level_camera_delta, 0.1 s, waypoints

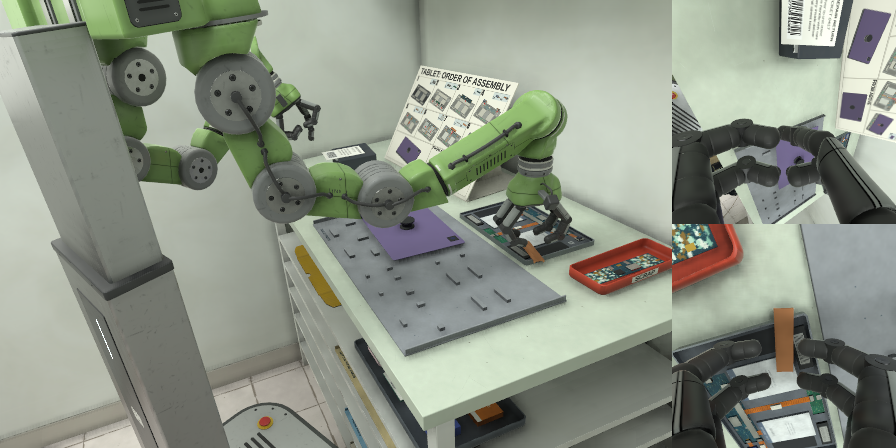R 323 513 853, 0 100 2, -100 0 -5, 32, tips 18 -27 131, 18 20 130, -18 20 131, -18 -21 131. L -113 362 1244, 49 87 -1, 86 -48 19, 0, tips 0 0 147, 18 -11 108, -18 -11 108, -18 11 109. Base. Camera 540, -6 45 89, 99 12 0

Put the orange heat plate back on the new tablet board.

R500505500500499500492t500506500i500497500m500498500r500502500 L500500500500500499500t500500500i500500500m500500500r500500500 B500500500
